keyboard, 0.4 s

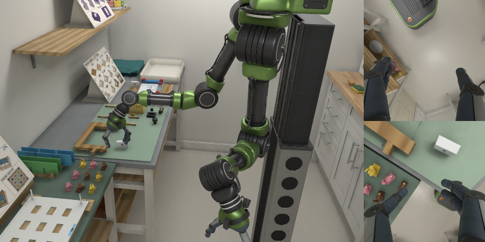R -285 846 1396, -4 100 6, 84 0 55, 67, tips 0 -43 146, 12 42 146, -12 42 146. L 164 781 725, 1 100 6, 74 4 -67, 126, tips 0 75 145, 12 -74 147, -12 -74 147. Base. Camera 949, 1 46 89, 100 -3 0

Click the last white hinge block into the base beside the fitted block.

R> d3 f8 w73 k3 e18 l2
